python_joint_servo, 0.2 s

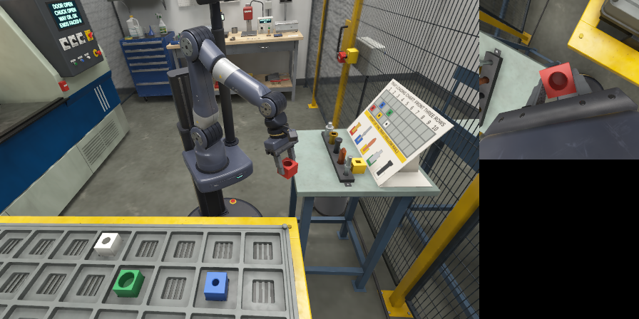R joints -24 11 101 -2 51 12, 434 161 146, 29 9 -95, 24 -97 -2, 50. Torso joints 472. Base. Camera 945 -230 678, -73 31 -61, 44 89 -8
arm.servo_j([-0.423, 0.187, 1.759, -0.040, 0.891, 0.201])
arm.gripper.move(0.050)
torso.move(0.472)
base.move(0.000, 0.000, 0.000)

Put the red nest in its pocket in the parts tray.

arm.servo_j([-0.307, 0.244, 1.695, -0.055, 0.901, 0.249])
arm.gripper.move(0.040)
